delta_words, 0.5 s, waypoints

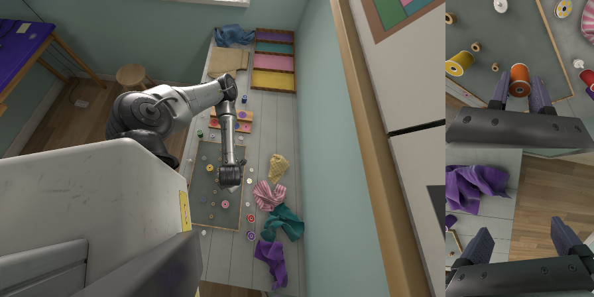R 194 666 -345, 0 100 0, 20 0 -98, 94. L 24 713 105, 0 100 0, 63 0 -78, 32. Head 79 69. Camera 814, 0 93 36, 100 0 0

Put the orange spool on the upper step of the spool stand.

R right 0 L left 13 up 31 away 182 cw 17 close 10
